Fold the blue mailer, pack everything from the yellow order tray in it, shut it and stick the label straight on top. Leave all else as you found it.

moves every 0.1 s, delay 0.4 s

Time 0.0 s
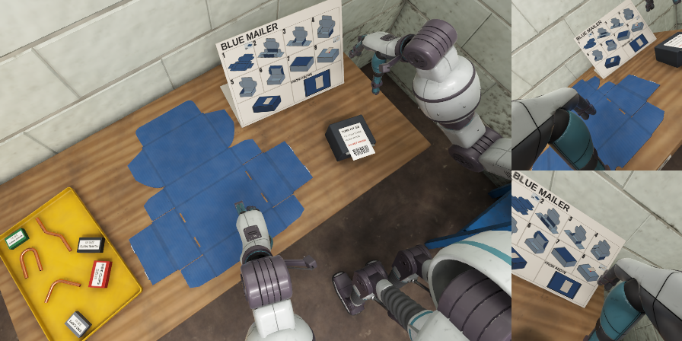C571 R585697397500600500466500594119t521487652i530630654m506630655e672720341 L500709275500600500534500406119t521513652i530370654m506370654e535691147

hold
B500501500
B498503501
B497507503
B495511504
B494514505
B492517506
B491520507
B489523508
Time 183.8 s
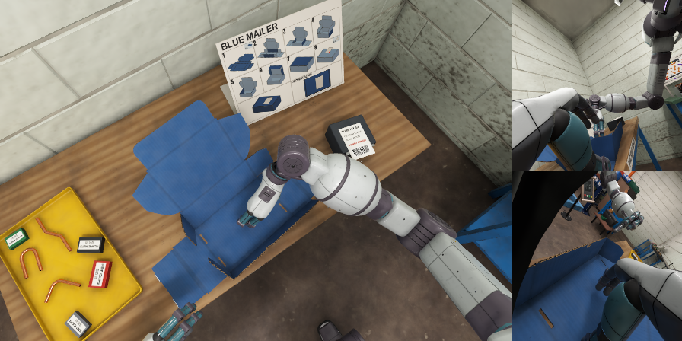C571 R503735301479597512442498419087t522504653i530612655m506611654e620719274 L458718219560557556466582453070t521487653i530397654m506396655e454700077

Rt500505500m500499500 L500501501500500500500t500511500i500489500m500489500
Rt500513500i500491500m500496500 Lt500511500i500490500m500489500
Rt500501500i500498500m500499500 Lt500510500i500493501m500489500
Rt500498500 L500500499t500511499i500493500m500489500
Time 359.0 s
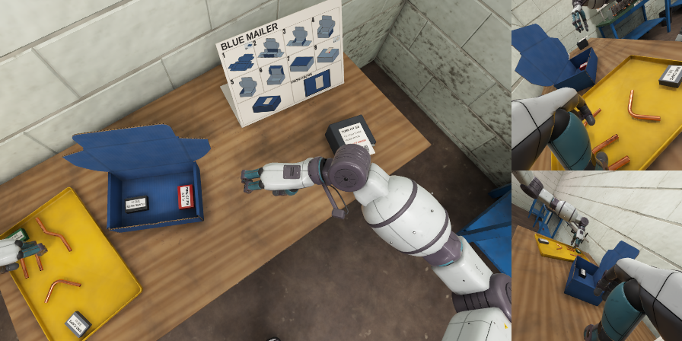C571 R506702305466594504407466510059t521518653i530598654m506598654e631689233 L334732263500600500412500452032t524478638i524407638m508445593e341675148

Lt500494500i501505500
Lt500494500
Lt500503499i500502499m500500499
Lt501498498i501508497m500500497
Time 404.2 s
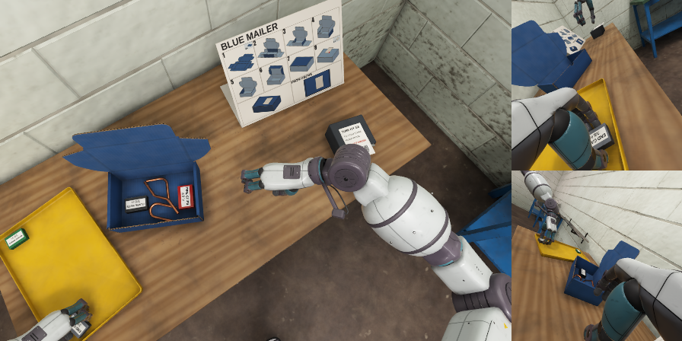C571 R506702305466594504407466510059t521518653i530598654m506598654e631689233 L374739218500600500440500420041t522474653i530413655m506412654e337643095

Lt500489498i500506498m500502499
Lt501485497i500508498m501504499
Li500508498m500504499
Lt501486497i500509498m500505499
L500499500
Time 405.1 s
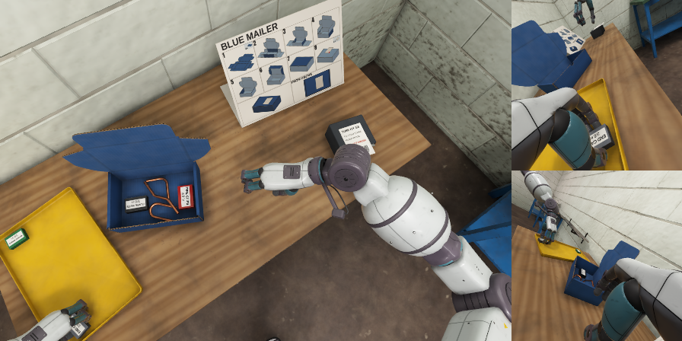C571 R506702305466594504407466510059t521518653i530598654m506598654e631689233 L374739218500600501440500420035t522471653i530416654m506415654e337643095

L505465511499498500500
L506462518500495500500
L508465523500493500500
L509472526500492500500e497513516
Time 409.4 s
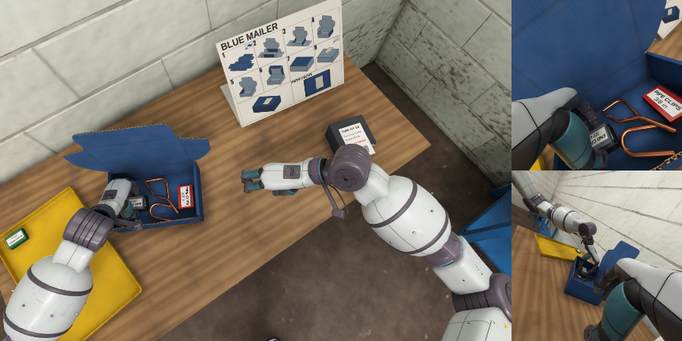C571 R506702305466594504407466510059t521518653i530598654m506598654e631689233 L406734304500600500514500401040t522474653i530413655m506413654e360693175

hold
L500499500
L500496500
L500485500
L500474500
L496467500
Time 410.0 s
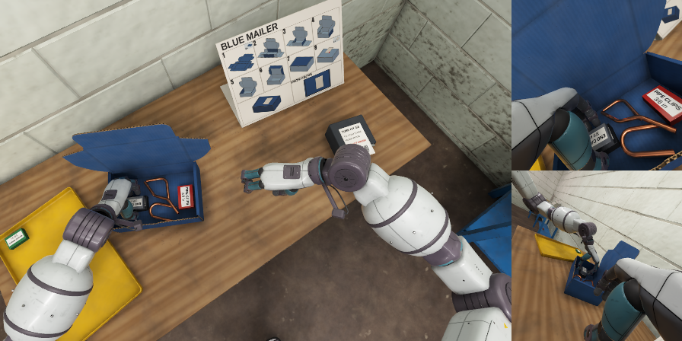C571 R506702305466594504407466510059t521518653i530598654m506598654e631689233 L406734304500600500514500401052t521479653i530406655m506406655e360693175

L491466498500501500500e489483502
L480472495500504500500
L469482491500508500500t500501500i500499500m500499500
L462492488500512500500
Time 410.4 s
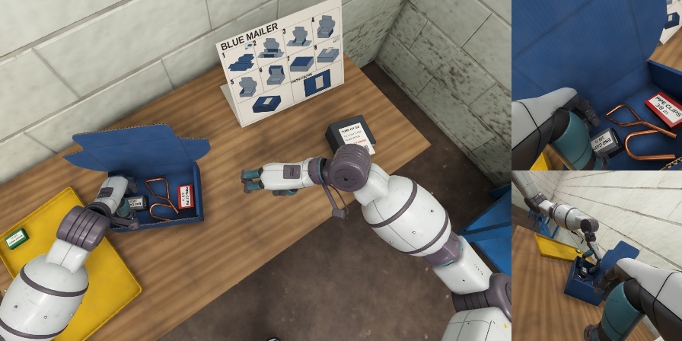C571 R506702305466594504407466510059t521518653i530598654m506598654e631689233 L406726304500600500514500401052t521479653i530406655m506406655e359692176

L459498487500514500500
L459500488500515499500i500499500m500499500
L460501488500515499500t500501500i500499500m500499500
L459501488500515500500
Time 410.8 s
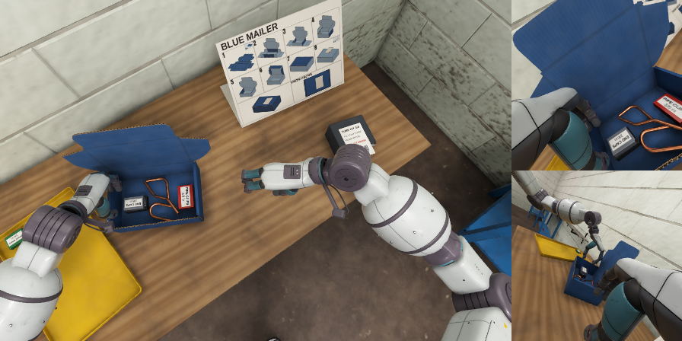C571 R506702305466594504407465510059t521518653i530598654m506598654e631689233 L396716302499600500506500400053t521479653i530406655m506405655e353684173

L458501488500515500500t500502500i500498500m500499500
L458501489499515499500e491486488
L459501489499515499500m500499500
L459501488500515500500t500501500m500499500
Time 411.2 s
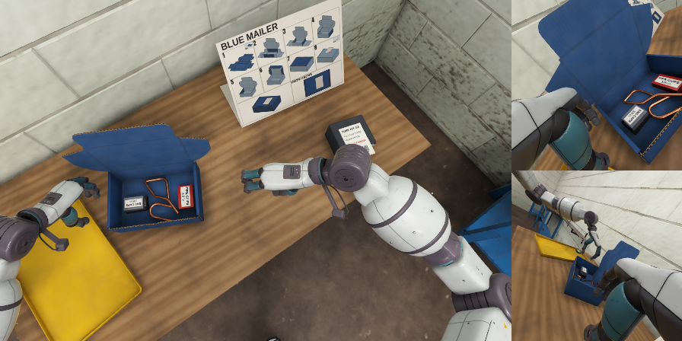C571 R506702305466594504407465510059t521518653i530598654m506598654e631689233 L376716296499600501480501402055t521480653i530404655m506404655e345678160

L461503487500515500500t500501500i500499500m500498500
L460502488500515500500
L459503488499515500500t500501500i500499500
L459502488499515500500t500501500i500499500
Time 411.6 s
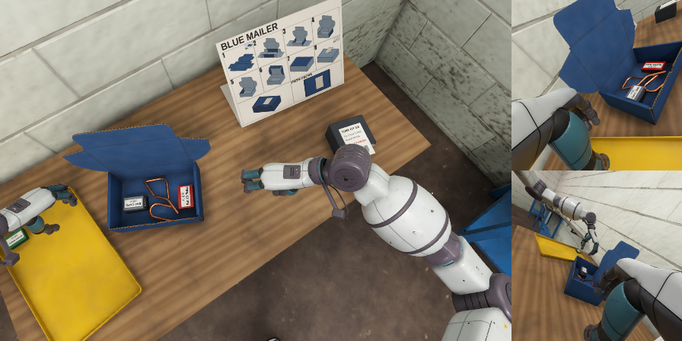C571 R506701305466594504407466510059t521518653i530598654m506598654e631689233 L360716291500600500461500408058t521481653i530403655m506403655e342673157

L459501487499515500500t500502500i500499500m500499500
L458500487500515500500i500499500
L459502487499515501500i500499500e500490517
L463512488499512501500
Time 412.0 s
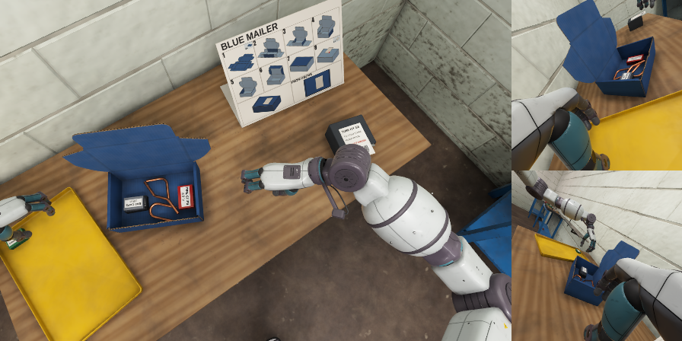C571 R506702305466594504407466510059t521518653i530598654m506598654e631689233 L341717285500600501439501421060t521482653i530402655m506401655e342672157

L468521491499508501500
L476529494499504501500
L484530496499502501500
L492521498
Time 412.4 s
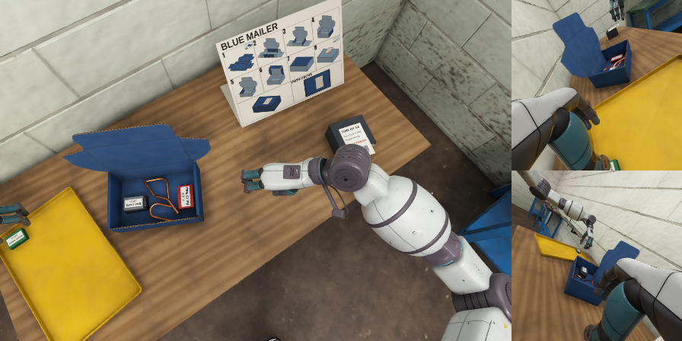C571 R506702305466594504407466510059t521518653i530598654m506598654e631689233 L325718280501600501425501434062t521483653i530401655m505401655e342669162

L497507500
hold
hold
L501508500
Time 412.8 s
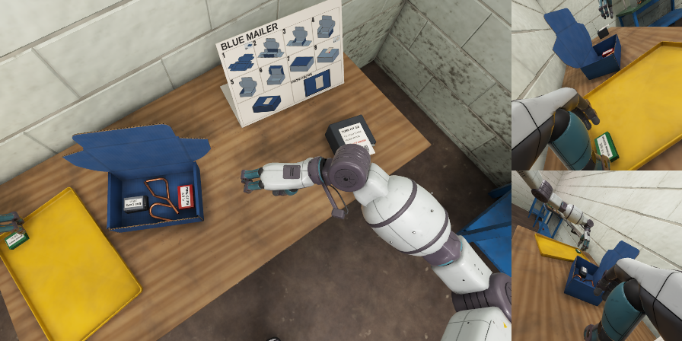C571 R506702305466594504407466510059t521518653i530598654m506598654e631689233 L316730278501600501421501439062t521483653i530401655m505401655e344671168

L500516501
L500518501
L501514501
L501510500
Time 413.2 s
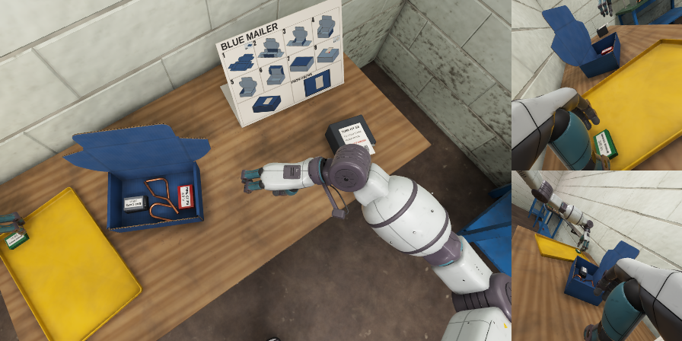C571 R506701305466594504407466510059t521518653i530598654m506598654e631689233 L315731278500600501421501439062t521483653i530401655m505401655e344671168

L501507500
hold
hold
L499500500
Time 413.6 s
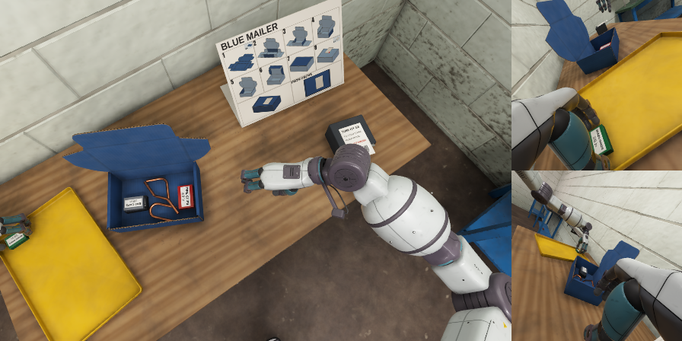C571 R506702305466594504407466510059t521518653i530598654m506598654e631689233 L316738278500600500421500439062t521483653i530401655m505401655e346673170

hold
Lt500498500i500502500m500502500
Lt500495500i500505500m500505500
Lt500495500
Lt500495500i500505500m500505500
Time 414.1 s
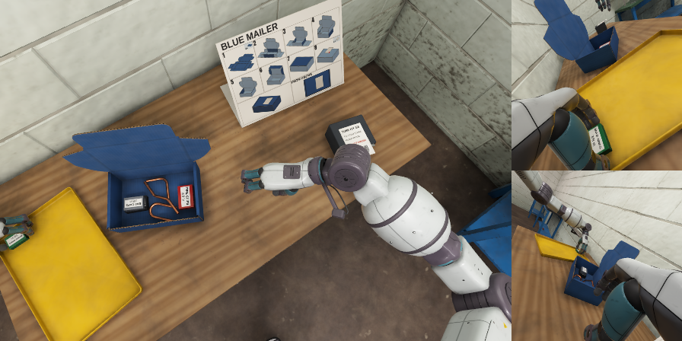C571 R506702305466594504407466510059t521518653i530598654m506598654e631689233 L315739278500600500421500439062t521483653i530401655m505401655e346674170

Lt500496500i500505500m500505500
Lt500501500i499500500m500501500
Lt500495499i500502499m500501499
Lt501489499i500505499m500502499
Lt501485498i500508499m500504499
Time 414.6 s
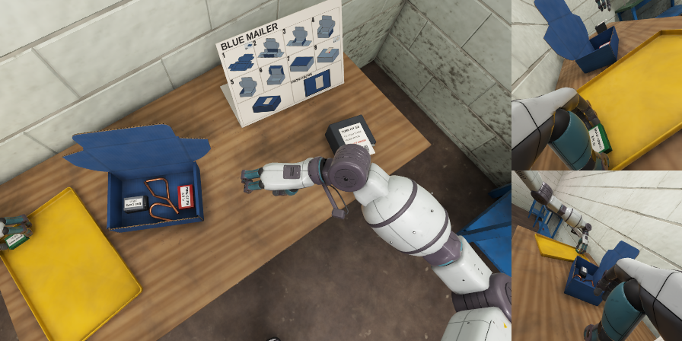C571 R506702305466594504407466510059t521518653i530598654m506598654e631689233 L316739278500600500421500439053t521479653i530406655m506406655e346674170

Li500508499
Lt500486498i500510499m500506499
hold
hold
Lt501486498
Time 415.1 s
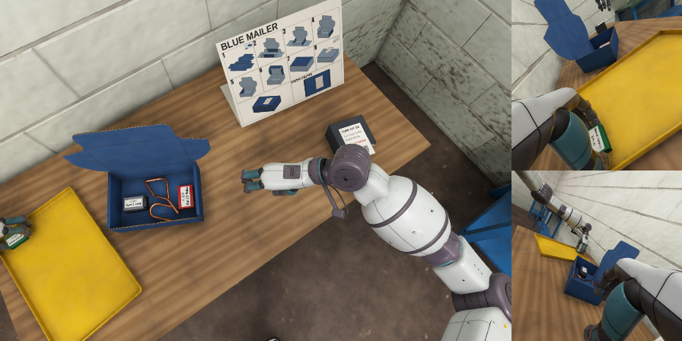C571 R506702305466594504407466510059t521518653i530598654m506598654e631689233 L315739278500600500421500439051t522477653i530407654m505406654e346674170

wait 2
L501492500e497494498
L502482500
L504472501
L509471501500499500500
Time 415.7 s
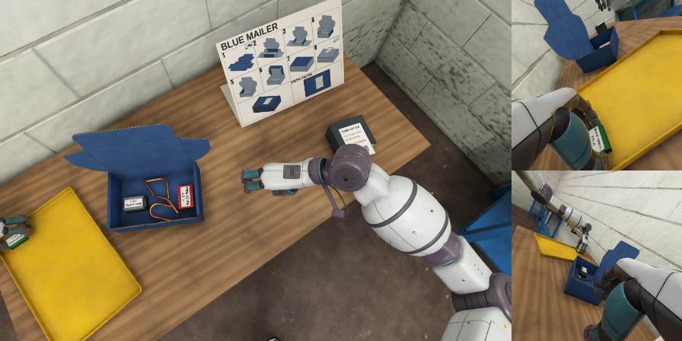C571 R506702305466594504407466510059t521518653i530598654m506598654e631689233 L315739278500600500421500439050t521478653i530407655m505407654e346674170

L521474505500496500500
L535481509500493500500
L542485511500491499500e495502482
L542484509500490499500
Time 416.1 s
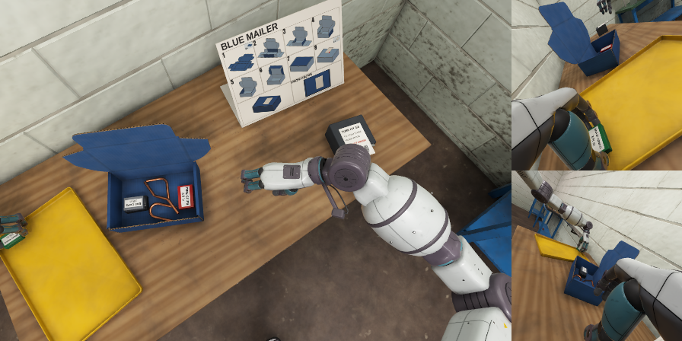C571 R506702305466594504407466510059t521518653i530598654m506598654e631689233 L316732278500600500421500439050t521478653i530407655m505407654e345671168

L542483510501490499500
L542483511501491499500
L541484511500491499500
L541486511500490499500
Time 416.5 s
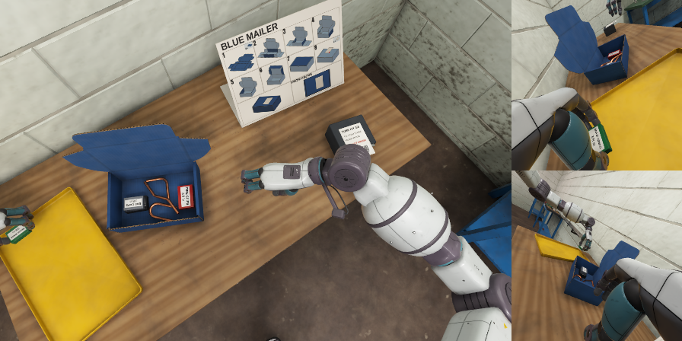C571 R506702305466594504407466510059t521518653i530598654m506598654e631689233 L329723281499600500427499432050t521478653i530407655m505407654e342671161

L542490511501490500500e500500498
L543495511501490500500
L543497511501490499500
L544500511500490499500
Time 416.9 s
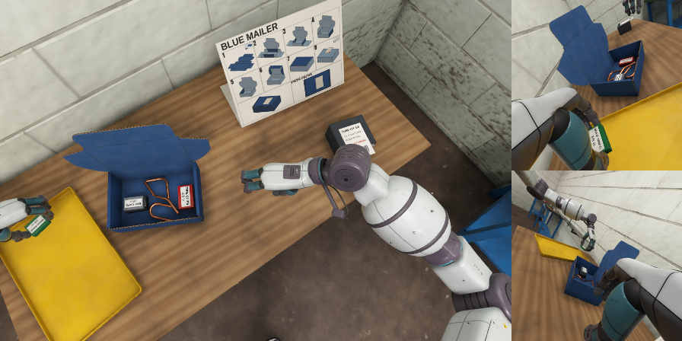C571 R506702305466594504407466510059t521518653i530598654m506598654e631689233 L350715286500600500439499421050t521478653i530407655m505407654e341672157

L543499512500490500500
L543499513501490500500
L544499512501489500500e507506514
L545499510500489500500
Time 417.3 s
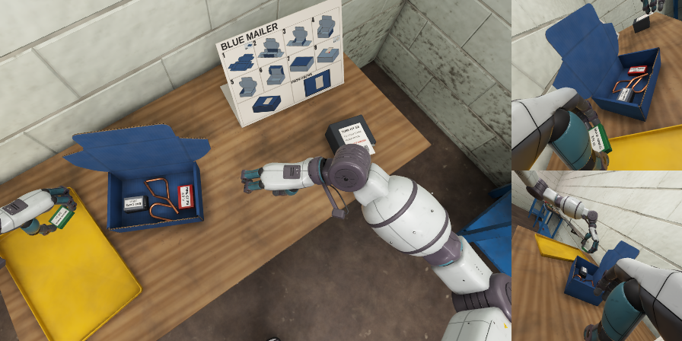C571 R506702305466594504407466510059t521518653i530598654m506598654e631689233 L368713291500600500452500412050t521478653i530407655m505407654e343673159

L545499511500490500500
L545501512500490500500
L545501512501490500500
L545501512501490500500
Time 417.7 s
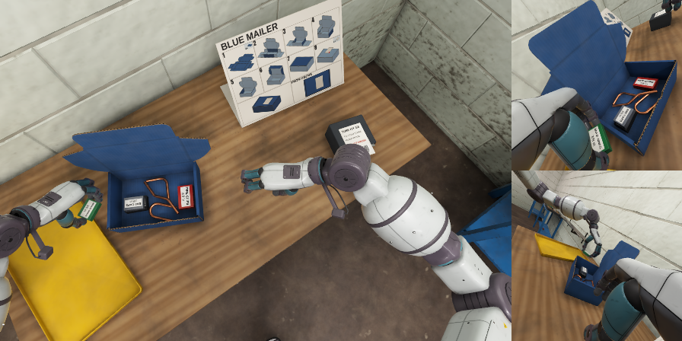C571 R506702305466594504407466510059t521518653i530598654m506598654e631689233 L387712296500600500467500405050t521478653i530407655m505407654e346676166

L544501511500490500500
L544499510500490500500e520509529
L545499510500489501500
L545500510500489501500
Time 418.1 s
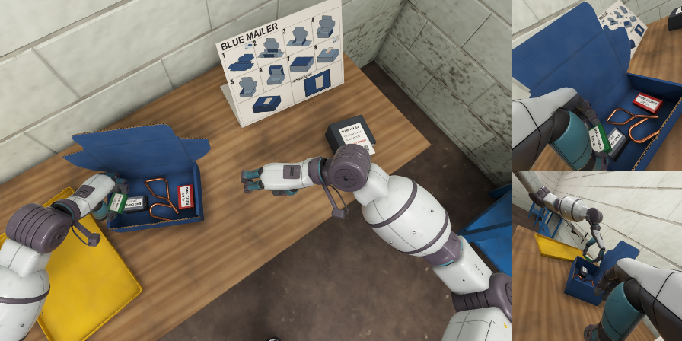C571 R506702305466594504407466510059t521518653i530598654m506598654e631689233 L404713300500600500480500402050t521478653i530407655m505407654e351681173

L545501511500490500500
L542504511500491500500
L534515508
L525526505501498501500e516512508
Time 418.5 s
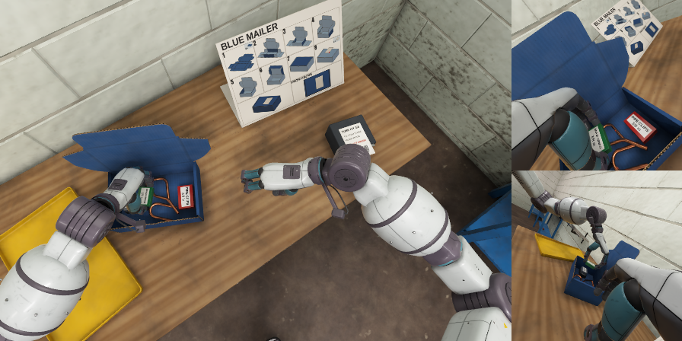C571 R506702305466594504407466510059t521518653i530598654m506598654e631689233 L423713305500600500496500400050t521478653i530407655m505407654e360685186

L513533503
L504532501
L500529499
L500522500
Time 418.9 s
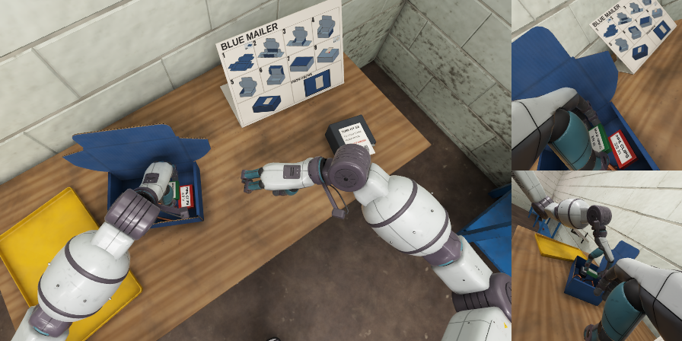C571 R506702305466594504407466510059t521518653i530598654m506598654e631689233 L441715309500600500509500400050t521478653i530407655m505407654e372691197

L500517500
L500513500
hold
L500502500
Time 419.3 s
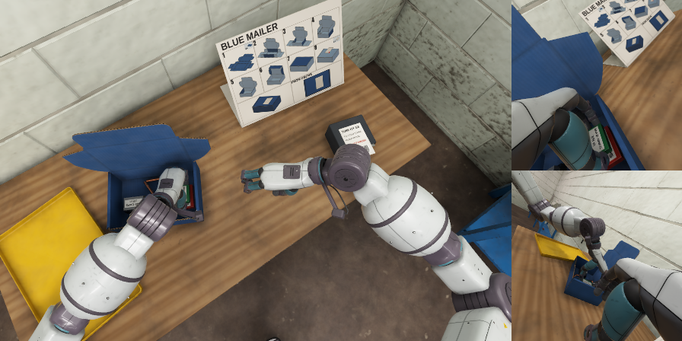C571 R506702305466594504407466510059t521518653i530598654m506598654e631689233 L444730310500600500509500400050t521478653i530407655m505407654e376697195

hold
hold
R497499505498506503500t500498500i500501500m500501500 L500501500t501489499i500507499m501504499
R494497509496512507500 L500500500t500496500i500502500m500501500
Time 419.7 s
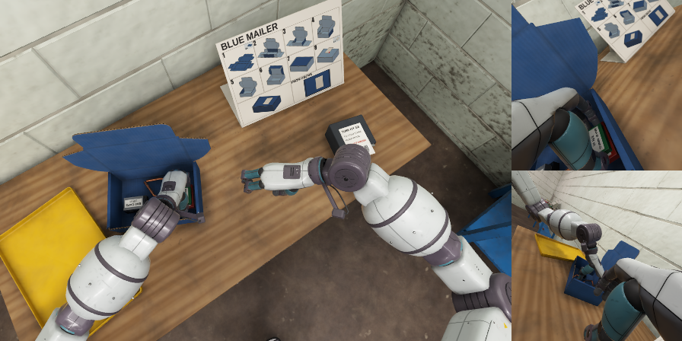C571 R506701305466594504407466510059t521518653i530598654m506598654e631689233 L445734310500600501509501400050t521478653i530407655m505407654e376699194

R494496509496514509500t500497500i500503500m500503500 L500499500t500501500i500499500m500499500
R494497509496514509500t500499500i500502500m500501500 L500497501
R494497510496514508500t500497500i500504500m500503500 L500487501t500501500i500499500m500499500e497492505
R493497509496515508500t500499500i500501500m500501500 L499476501i500499500m500499500
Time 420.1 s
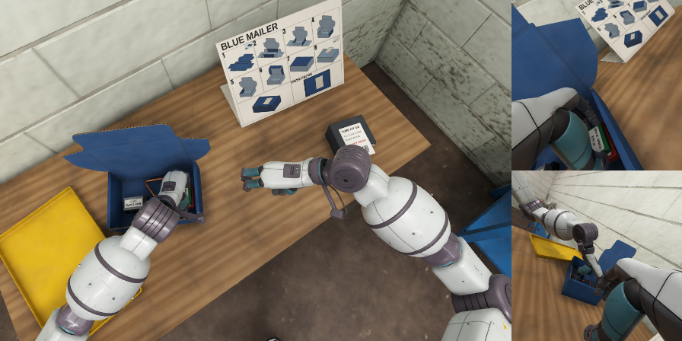C571 R505701306463593504409463517060t521518653i530598654m506599654e631689233 L445734310500600501509501400050t521478653i530407655m506407654e376699194

R493496509496515508500t500496500i500503500m500504500 L497467499t500503500i500497500m500497500
R493498508496514508500t501499500i500501500m500501500 L496467494t500501500i500498500m500498500
R493497508496514509500t501496500i500504500m500504500 L491467492501498498500t500504500i500495500m500496500
R493497508496515509500t500499500i500501500m500501500 L486473491502496497500t500501500i500499500m500499500e486492491
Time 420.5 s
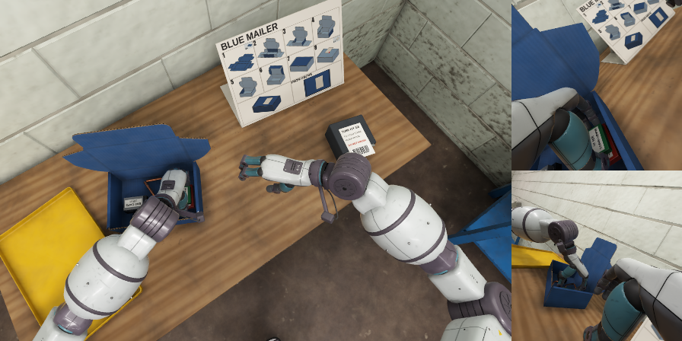C571 R501699311452587508421453540066t521515653i530602654m506601654e630695227 L444728311500600501509501400054t521480653i530406655m505405655e375696195

R493497508496515508500t500496500i500504500m500504500 L480480489504493495500t500504500i500496500m500496500
R493497509497514507500t500499500i500501500m500501500 L475486488506491493500t500501500i500499500m500499500
R493497508496514508500t500496500i500504500m500504500 L474490487506490492500t500504500i500496500m500496500
R493497508496515508500t500499500i500501500m500501500 L474489487506489492500t500501500i500499500m500499500
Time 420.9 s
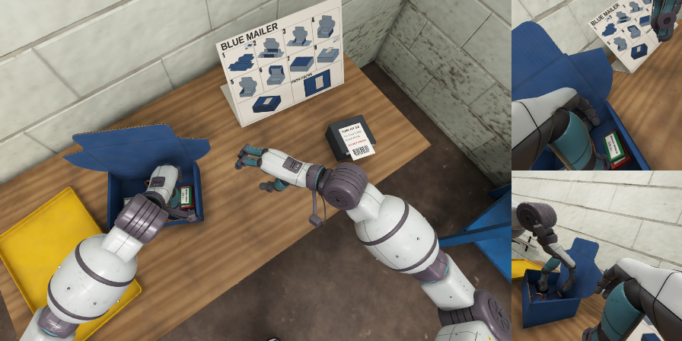C571 R498698315443581513438448559072t521512653i530604654m506604654e626703222 L441715307502600503512502401061t521483653i530402655m505402655e371692194

R493498509496515508500t500496500i500504500m500504500 L475488487507489492500t500504500i500496500m500496500e486504470
R492498509496515508500t500499500i500501500m500501500 L474489487507490493500t500501500i500499500m500499500
R491497507496515507500t500496500i500504500m500504500 L473489488507490493500t500504500i500496500m500496500
R490497505496515507500t500499500i500501500m500501500 L473490489506489492500t500501500i500499500m500499500
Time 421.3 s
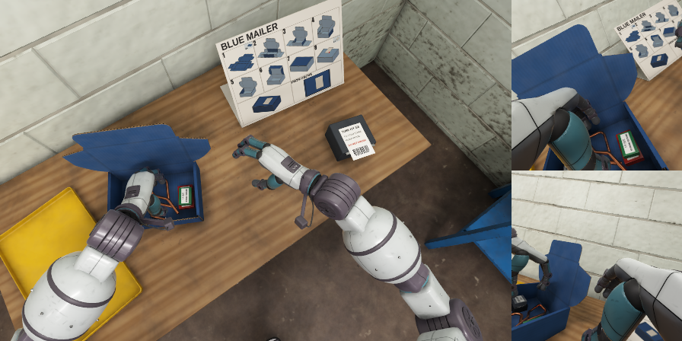C571 R495696319438576519456446572077t521510653i530607654m506607654e618713218 L432710303511599511525508404066t521485653i530399655m505399655e366694185

R490498503496515508500t500496500i500503500m500503500 L475491495506489492500t500505500i500496500m500496500
R489498500496515508500t500499500i500501500m500501500 L477493502507490493500t500501500i500499500m500499500
R489499500496515507500t500497500i500503500m500503500 L479493505507490493500t500505500i500495500m500495500
R488498500496515507500t500499500i500501500m500501500 L479493504507489493500t501501500i499498500m500498500e500505487
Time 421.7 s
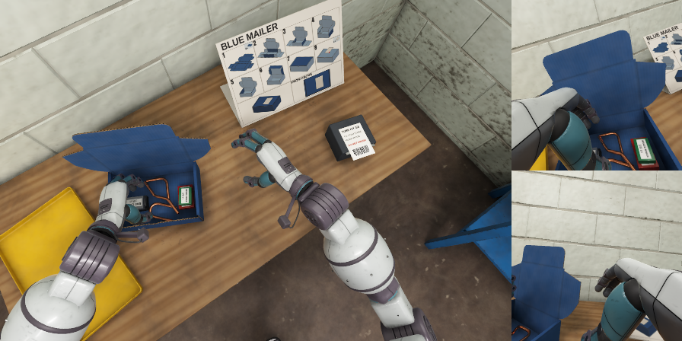C571 R492694323434569529483448583083t521507653i530610654m505610654e595731210 L419704298520595525544515411072t521488653i530396655m505396655e359696169

R487498499496515507500t500497500i500502500m500502500e445515482 L478493504507489492500t501505500i499495500m500495500
R487498499495514507500t500498500e456510487 L478494504507490492500t500502500i500498500m501498500
R488498500495514508500t500497500i500502500m500502500e461507489 L479494504507490493500t500505500i500496500m501495500
R488498501496515508500t500499500i500501500e462505490 L479492504507489493500t500502500i500498500m500498500
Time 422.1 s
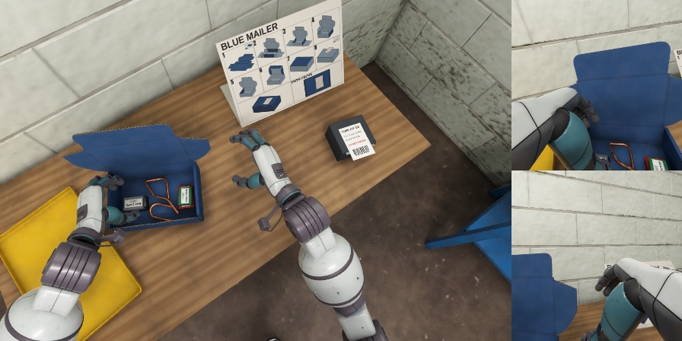C571 R488693323433564538504452587087t521505653i530612654m505612654e576740203 L411701300525590537557517419078t521491653i530393655m505393655e359699164

R488499500496515507500t500498500i500502500m500502500e463503491 L479493504507489493500t500504500i500496500m500496500
R488498499496515507500e463502493 L478493504507489493500i500498500m500498500
R488497500496515508500t500498500i500502500m500502500e464500494 L479492504507489493500t500503500i500497500m500497500
R487499500495514508500e466499496 L480494504507489492500t500502500
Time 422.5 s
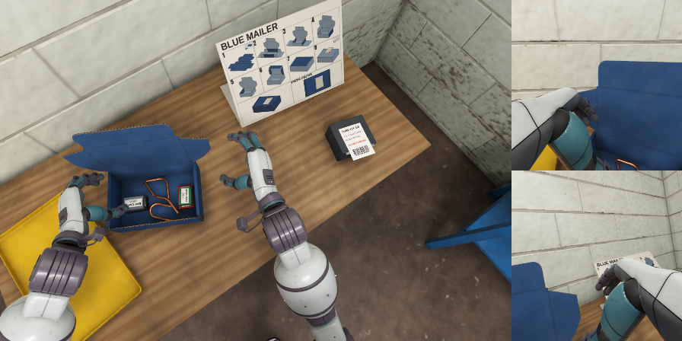C571 R483692324434558548528460587091t521502653i530614654m505614654e556745197 L402697302529582550570517431086t521495654i530389655m506389655e360701159

R487498500495514507500t500498500i500502500m500502500e468497499 L480493504507489493500t500502500i500498500m500498500
R488499501495515507500e470496502 L480494504507490493500t500503500i500498500m500498500
R486499501495515508500t500498500i500502500m500502500e472495504 L480492505507490493500i500498500m500498500
R484500501495514508500e473495506 L480494505507489493500t500502500i500497500m500497500
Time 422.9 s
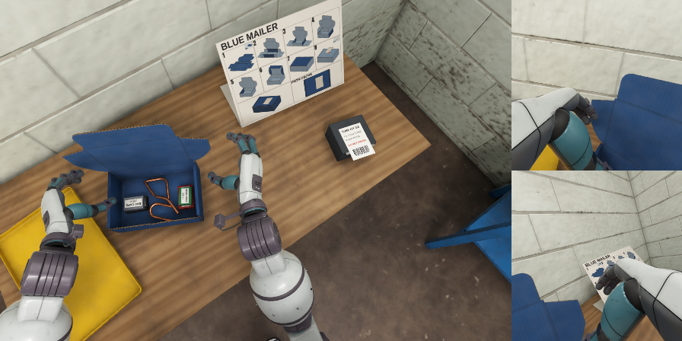C571 R478691324439554558551470581095t521500653i530616655m505616654e541746193 L392694304529573562582514445092t521498654i530386655m506386655e362705156

R481501502496514507500e472494509 L480494506507489493500m500498500
R478504503495514507500e473493511 L483497508507489492500
R475505504495514508500e473491514 L495506516507489493500
R477505505496514507500e477490515 L506515523506490494500
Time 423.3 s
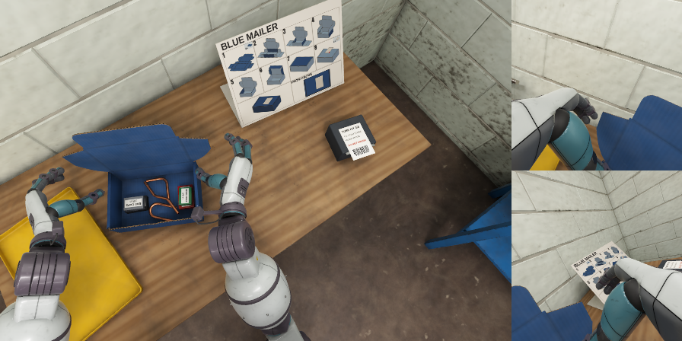C571 R473690325446551567570483569099t521498653i530618655m505618654e529744194 L383690306526563573591509459098t521501653i530383655m506383655e366709155

R486504504497509504500 L509514518504494496500
L504504508
hold
hold
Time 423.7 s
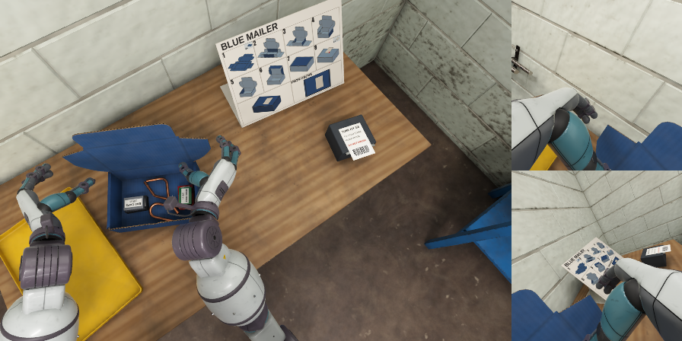C571 R463692327457550575586498551100t521498653i530618655m505618654e515740200 L379691313520552583597501476100t521502653i530382655m506382655e377718161

hold
hold
R500501501 L500501501
R500501501
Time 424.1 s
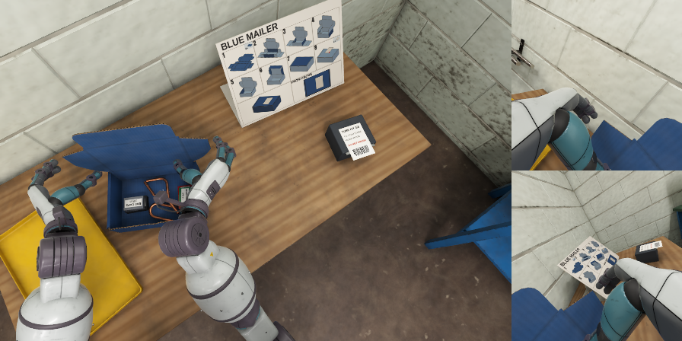C571 R462692327458550576587499549100t521498653i530618655m505618654e513739200 L380692315519550585598500478100t521502653i530382655m506382655e379719162

L499500500
hold
hold
hold
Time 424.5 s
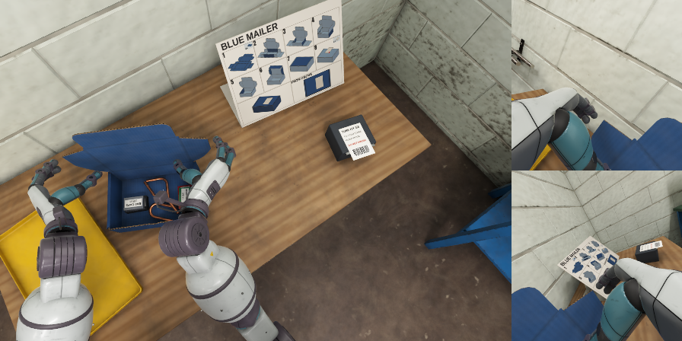C571 R462693328458550576587499549100t521498653i530618655m505618654e513739200 L380692316519550585598500478100t521502653i530382655m506382655e379719162

R494505509e510500515 L503506510
R489511517e518498528 L505511520
R489513520e519497530 L507512523
R489510516e517496527 L507510518
R490504507e512496521 L508505509
